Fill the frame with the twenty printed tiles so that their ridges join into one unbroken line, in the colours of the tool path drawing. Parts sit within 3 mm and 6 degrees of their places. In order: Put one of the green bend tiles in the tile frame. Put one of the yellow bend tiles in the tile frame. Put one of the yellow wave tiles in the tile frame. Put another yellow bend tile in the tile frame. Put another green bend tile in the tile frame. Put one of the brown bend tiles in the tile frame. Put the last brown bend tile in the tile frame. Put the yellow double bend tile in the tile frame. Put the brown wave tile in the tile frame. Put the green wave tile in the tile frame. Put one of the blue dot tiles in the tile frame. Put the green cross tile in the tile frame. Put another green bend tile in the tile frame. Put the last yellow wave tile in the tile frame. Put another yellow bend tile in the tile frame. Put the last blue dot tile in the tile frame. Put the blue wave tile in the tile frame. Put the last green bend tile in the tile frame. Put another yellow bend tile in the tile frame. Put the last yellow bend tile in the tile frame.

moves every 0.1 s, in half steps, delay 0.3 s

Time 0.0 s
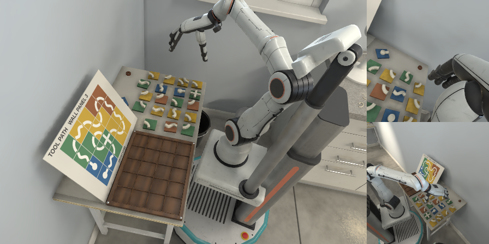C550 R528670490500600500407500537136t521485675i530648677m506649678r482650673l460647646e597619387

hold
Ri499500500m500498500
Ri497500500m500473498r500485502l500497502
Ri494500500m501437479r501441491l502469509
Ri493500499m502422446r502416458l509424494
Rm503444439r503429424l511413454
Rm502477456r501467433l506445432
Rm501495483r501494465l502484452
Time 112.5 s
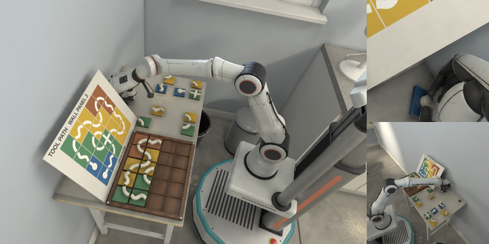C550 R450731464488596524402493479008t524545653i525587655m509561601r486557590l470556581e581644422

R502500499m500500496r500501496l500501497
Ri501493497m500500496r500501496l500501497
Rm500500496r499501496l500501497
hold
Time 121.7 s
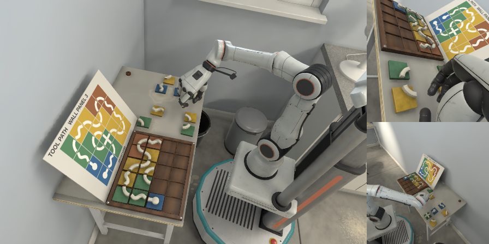C550 R535719458491600498422492438015t524541655i524593656m509562605r486557594l470556584e626628405

R520522575499510496500
R512516549
R507510525
R503504508
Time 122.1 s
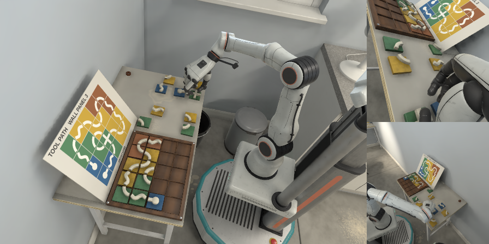C550 R542723480493600495417492445015t524541655i524593656m509562605r486557594l470556584e619630418

R501502502
hold
hold
hold
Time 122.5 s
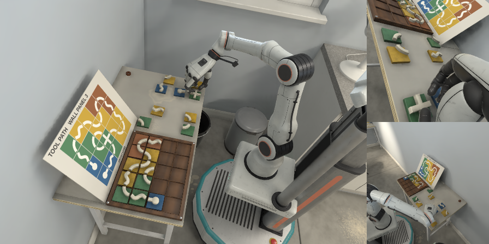C550 R544725486494600496416493446015t524541655i524593656m509562605r486557594l470556584e617631424

hold
hold
R500500497
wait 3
R502506499
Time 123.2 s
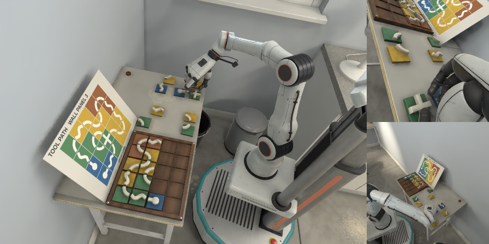C550 R544725485494600496416493446015t524541655i524593656m509562605r486557594l470556584e617631423

R503516500502502499500
R503522500
R500520497
R500518497
R502512499t500502500i500498501
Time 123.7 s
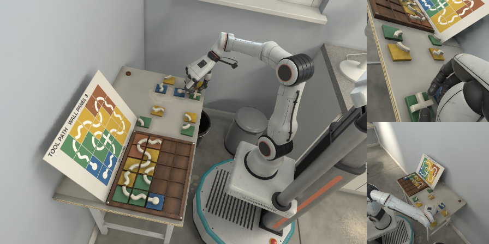C550 R544727486495600497416494447015t524541655i524593656m509562605r486557594l470556584e617631423

R500506500t500508500i501492501
R500502500t500511500i501488500
R502500499t500502500i501493500
Rt500500498i500498497m500500499r500500499
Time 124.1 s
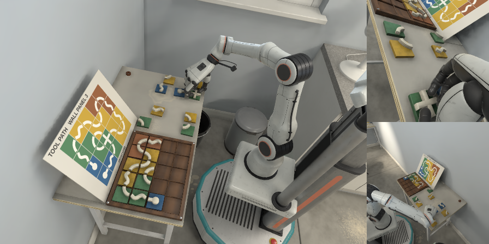C550 R544731485495600497416494447014t524542655i524592657m509562605r486557594l470556584e617632424

Rt501503496i501496495m500500496r500500496l500500496
Rt501506496i501495495m500500495l501501496
Rm500500495r500500496
Rt501507498i501493498m500500495r500500496l501501496
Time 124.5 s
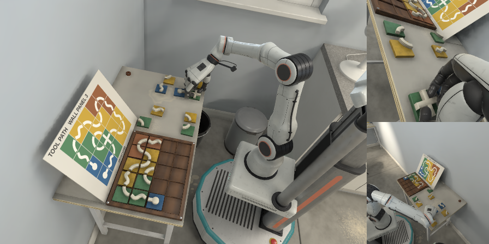C550 R544731485495600497416494447010t524544655i525588657m509562605r486557593l470556584e617632424

Rm500500496r500500496
R502488499m500500496r499501496l500501497
R502478499m500500496r499501496l500501497
R499464498
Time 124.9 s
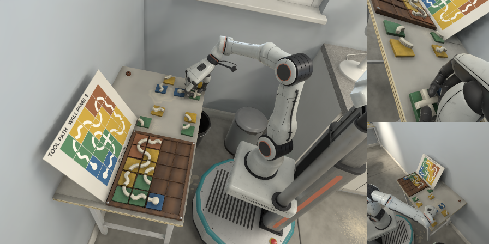C550 R544731485495600497416494447009t524544654i525588656m509562598r486557587l470557579e617632425

R492454496500502500500m500500496r500501496l500501497
R477452487500508500500
R462460477500516500500m500501497r500502498l500501497
R443474456500524500500
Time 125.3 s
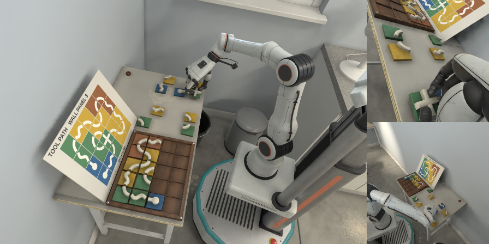C550 R543726485495600497416494447009t524544655i525588657m509562593r486557583l470558575e617631423

R430486435498532501500m500502498r499502499
R427494415500538503500
R434496405502540503500r499502499
R443496397502540503500
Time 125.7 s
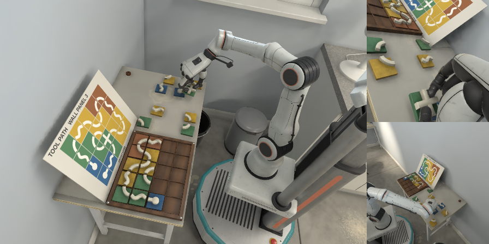C550 R533719478495600497409495460010t524544655i525588657m509563590r486559580l469559572e619630417

R453496397502538503500
R466496407501534504500
R478498419501530504500
R482498428501526504500
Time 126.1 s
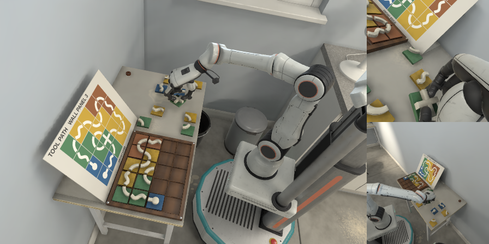C550 R519719458496600499401496488010t524544655i525588657m509564589r485561580l469559572e627628404

R485498431500522503500
R487498434500520503500
R489500437500520503500
R491498439500522500500
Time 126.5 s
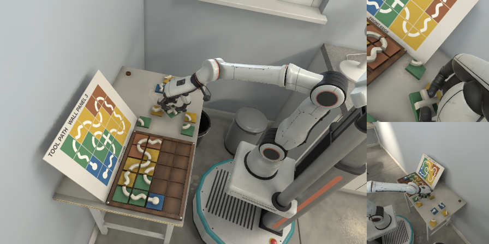C550 R513719441495600501401495510010t524544655i525588657m509564589r485561580l469559572e637628397

R491498439500520500500
R491496439498520501500
R494498439498520501500
R494500436498522501500
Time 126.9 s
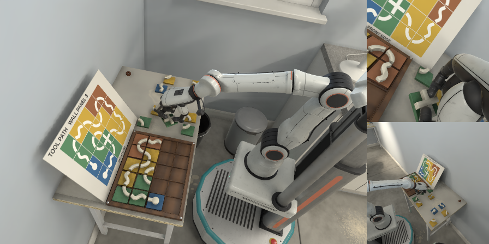C550 R511719428495600502404494526010t524544655i525587656m509564589r485561580l469559572e643629397

R494500426500524500500
R494498416500528500500
R495498408500532500500
R496502394499536498500
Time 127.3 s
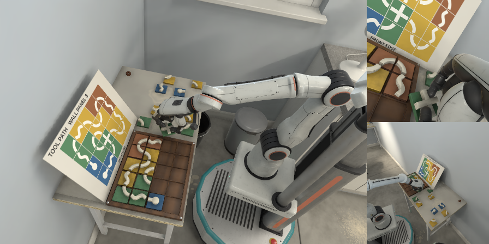C550 R509719413494600503409493542010t524544655i525587656m509564589r485561580l469559572e645629401

R497506388499538498500
R499512387499538498500
R501516400498534497500
R504516416498528497500
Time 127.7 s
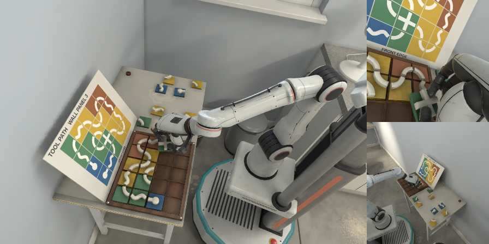C550 R508719392494600505423492564010t524544655i525587656m509564589r485561580l469559572e636628404

R503514445498518497500
R502510470498510497500
R503506490
R502502496496500498500
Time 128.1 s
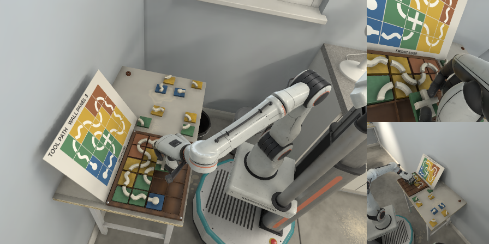C550 R508721371495600507441491580010t524544655i525587656m509564589r485561580l469559572e620628397

hold
hold
hold
hold
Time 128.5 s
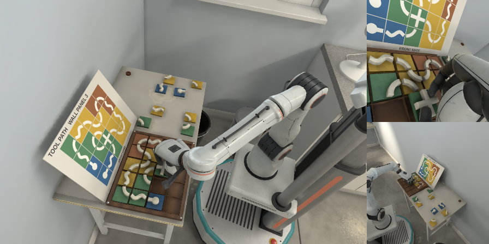C550 R508723368496600505443493582010t524544655i525587656m509564589r485561580l469559572e617629394

hold
R501498504
hold
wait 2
R501504502497500500500
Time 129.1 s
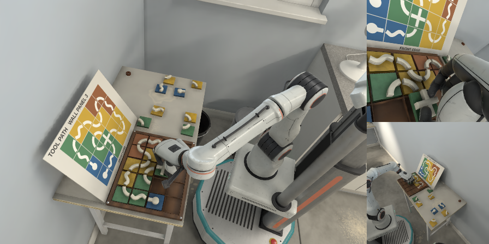C550 R508723369496600505443494582010t524544655i525587656m509564589r485561580l469559572e617629394

R501510502496498498500
R501514502497498500500
R501516502
R503514500498500501500
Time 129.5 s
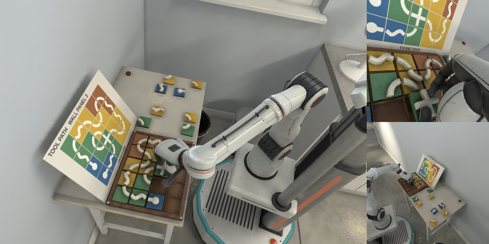C550 R508724369496600504442495582010t524544655i525587656m509564589r485561580l469559572e617629394

R503512500
R501508502
R500508503t501506497i501495498
R498506504t500502499i500498499
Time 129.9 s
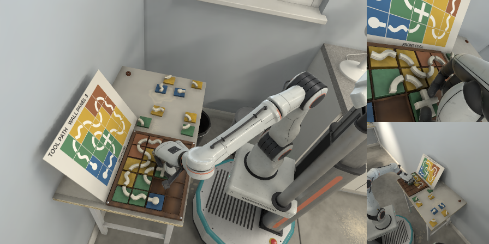C550 R508727368496600503442496581010t524544655i525587656m509564589r485561580l469559572e616629394

R498506507t500499500i500501500
Rt500499500
Rt500498500i500503500
Rt500497500i500503500
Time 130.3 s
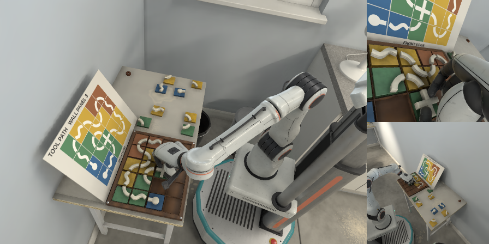C550 R508729369496600503442496581011t524544654i525588656m509564589r485561580l469559572e616629394

Rt500497500i500503500
R501498502t500497501
R501492502i499502500
R502482503t499498501
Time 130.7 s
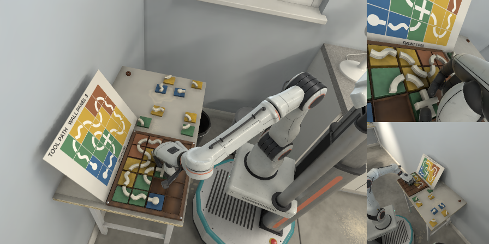C550 R507729369496600503442496581014t525542654i525590656m509564589r485561580l469559572e616629394

R506470511t500501500m500499505r500498503l501498503
R510462523t500505500i500497500m500498517r501496514l501496513
R521460550500502500500t500502499i500495500
R532464577502502499500i501495500
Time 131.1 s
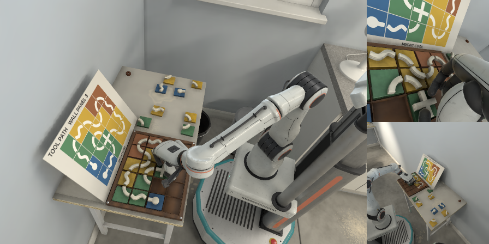C550 R508727370496600503442496581018t524539655i524592656m509564589r485561580l469559572e617629394

R541478599502504499500t500500499i500499499m500500502
R547490613503504500500t500504499i500498499m500500498r500500498l501501498
R552500619503504500500t500504500i500498500m499500500r499500500l501500500
R552506619503504500500t500504501m500500501
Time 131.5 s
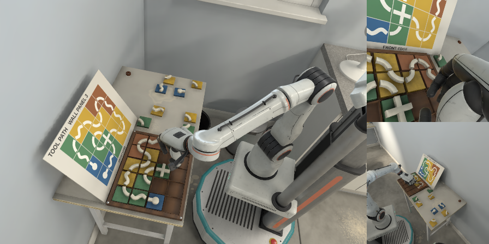C550 R513719382496600503443496582012t524541654i525588656m509562605r486557593l470555585e626628400

R552512619504504499500t500501500i500498500m500500501r500500501l500500501
R549516616504506499500t500500501i500499500m500500501r500500501
R542518597t500500499i500499500
R533518576506504501500t501504499i501496499m500500497r500501498l500500498
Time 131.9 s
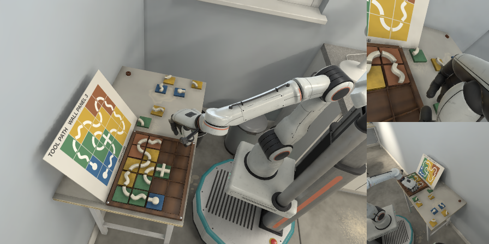C550 R524720408496600503445496583007t524546654i525587656m509562605r486557593l470555584e643629406

R521514547t500501500i500500501m500501500r500501500l501500500
R510510523i500501500r500500501l500500501
R502506509m500500502
hold
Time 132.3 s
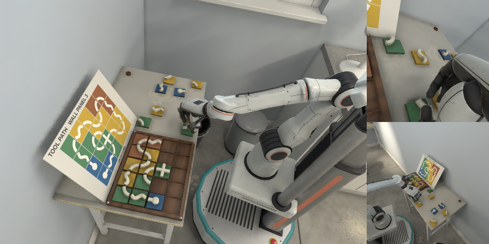C550 R532723427496600504447495584004t525547654i526585656m509561604r486557593l470556584e655632403

hold
hold
hold
hold
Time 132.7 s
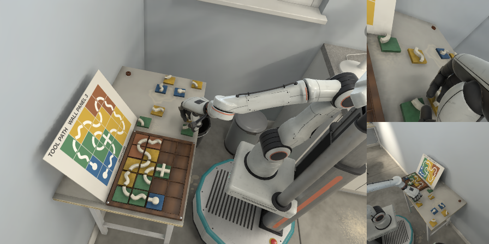C550 R533724429496600505447493585006t524547654i525587656m509562605r486557594l469556585e656632402

R500500500
hold
R500500500
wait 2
R500510500
R498518501
R500522503
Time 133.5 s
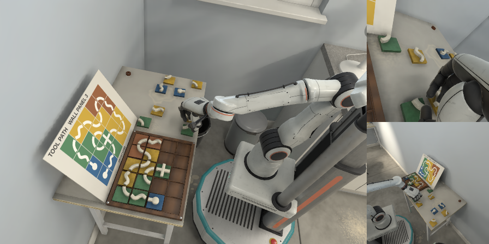C550 R533725429496600506447493585006t524547654i525587656m509562605r486557594l469556585e656632402

R501522502
R500518500
R500514500t500503500i500498500
R500510500t500506500i500495500
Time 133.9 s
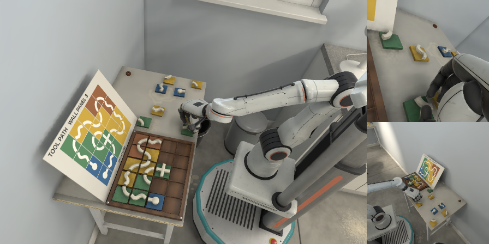C550 R533729429497600506447493585006t524547654i525587656m509562605r486557594l469556585e654632402

hold
R501502502i500495500
R501500502t500498500i500499500
Rt500500499i500498499m500500499r500500499l501500499
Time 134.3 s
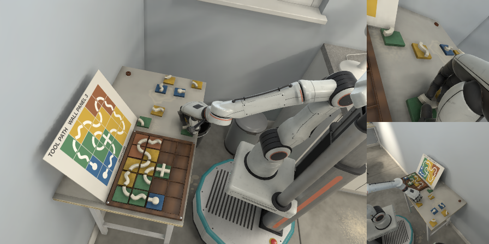C550 R533732429496600506447493585001t524550654i525584657m509562605r486557594l469556585e652631402

Rt500504498i501495497m500500496r500500496l501500496
Rt501506497i502493496m500500495
Ri501494497m500500495r500500496l501501496
Rt501506498i501494498m500500495r500500496l501501496
R498490501m500500496r500500496
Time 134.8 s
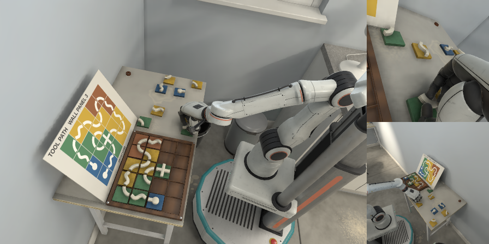C550 R533732429496600506447493585000t524551654i526581656m509562603r486557592l470556583e653631402

R498478501m500500496r500501496l500501497
R499462498t501507497i501493497m500500496r500501496l500501497
R499454493
R492452476m500500496r500501496l500501497
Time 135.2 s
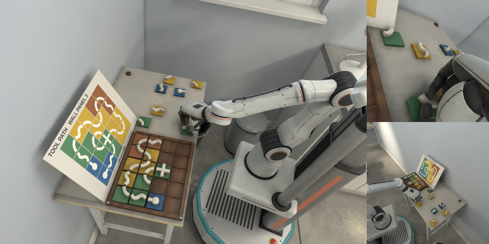C550 R532730429496600506447493585000t525552654i526581656m509562597r486557587l470557578e653631402

R483460458499498498500
R473474432m500501497r499501497l500501497
R464488411
R456496395499498498500m500502498r499502498
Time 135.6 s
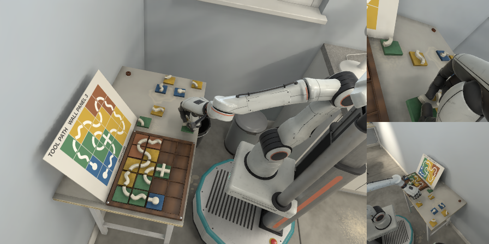C550 R531721425496600506447493585000t525552654i526580656m509562592r486558582l469558575e655632403

R454500389
R456502387497496500500
R457502389
R457502389
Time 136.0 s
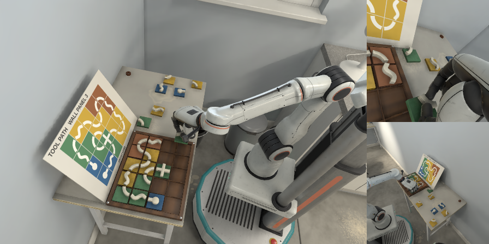C550 R523718405496600506446493584000t525552654i526580656m509563589r486559580l469559572e645629406

R457504389497496500500
R458508391
R461512397
R468516413
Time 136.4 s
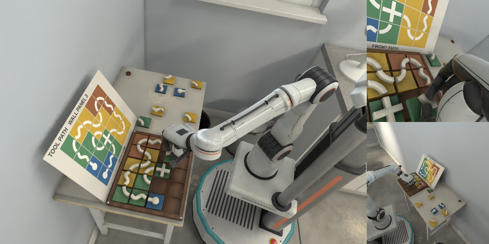C550 R513718381496600507445493583000t525552654i526580656m509564589r485560580l469559572e627628401

R475516431496496501500
R484512459
R493506481
R498502494
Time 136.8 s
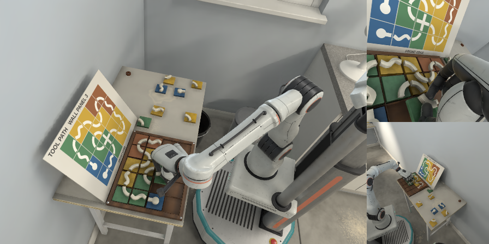C550 R505721360497600507444493583000t525552654i526580656m509564589r485560580l469559572e612630390

hold
hold
hold
hold
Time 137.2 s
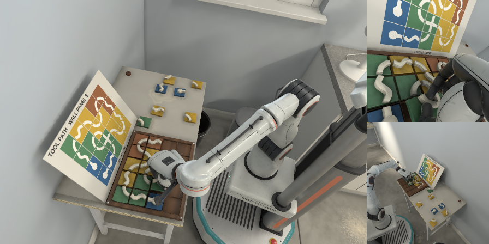C550 R503723356496600505443493582000t525552654i526580656m509564589r485560580l469559572e609631387

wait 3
R503502500498502501500
R503508500497504502500
R501514502
R501518502497502500500
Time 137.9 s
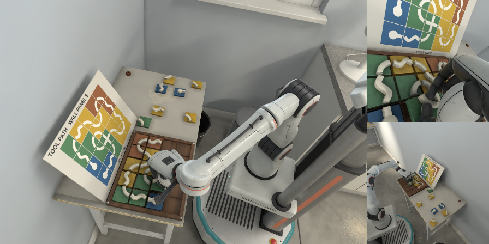C550 R503723356496600505443494582000t525552654i526580656m509564589r485560580l469559572e609631387

R501516502
R501512502
R501510502
R501508502t501506498i501495498r500501500
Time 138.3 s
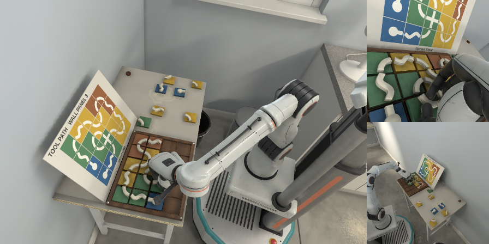C550 R503727356496600503445495583000t525552654i526580656m509564589r485560580l469559572e608631387

R500504503t500502499i500498499
R496502505t500499500i500501500r500499500
R498502507t500498500r500499500
Rt500498500i500502500
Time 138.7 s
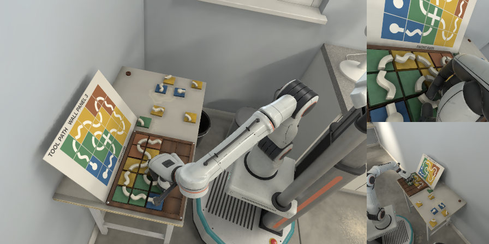C550 R503729356496600503445495583000t524552654i526580656m509564589r486560580l469559572e608632386

Rt501498500i500503500
R501500502t500497500i499504500
Rt500497500
R501494502t500497500
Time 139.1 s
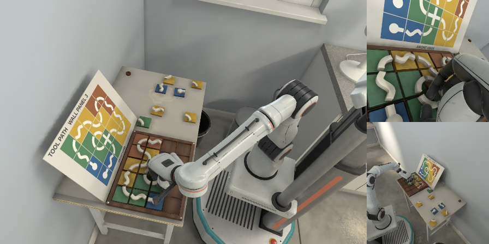C550 R503729356496600503445495583003t524549654i526582656m509564589r486559580l469559572e607632387

R501486502
R501474507t500500501i500501500m500499505r500499503l500499502
R501464517m500499508r500499505l500499505
R499462538500502500500m500499508r500499505l501496506
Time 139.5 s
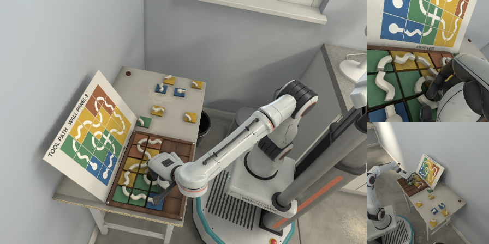C550 R503729357496600503445495583007t525546654i525585656m509564589r486559580l469559572e607632387

R496462564502504499500t500501500m500500509r500499509l501498507
R494472588502504499500m499499507l500500505
R497486604501504502500m500498505r500499506l500501504
R497496614501506502500m500500503r500500503
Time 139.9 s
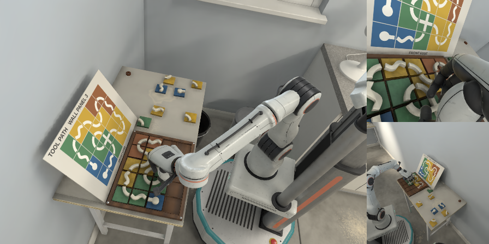C550 R502721363496600503446495584007t525546655i525586656m509563597r486558585l469556578e610631389

R496498616503506500500m500500503r500500502l501500502
R495498618503506500500
R493496619503506500500r500500501l501499501
R492498620503506500500l501499501
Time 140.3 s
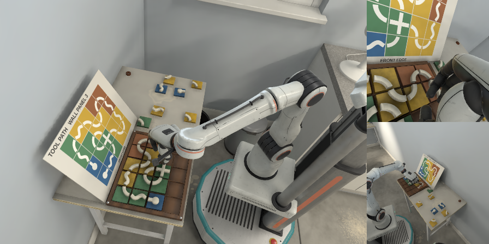C550 R501719386496600503449495586006t525547655i525587656m509561603r486557593l469556583e616629396

R494498616504506502500
R495502615504506502500m500501500
R494504616504506502500
R492508615503508500500
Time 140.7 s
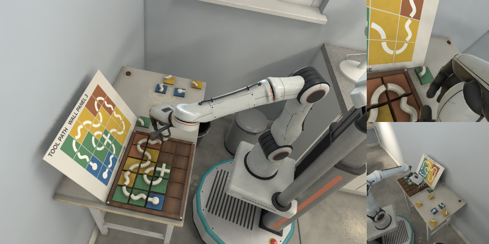C550 R500718411497600503452496588006t525547655i525587656m509561605r486557594l470556584e620628400

R492514615504508499500
R494518600
R495520582504504502500
R497516555
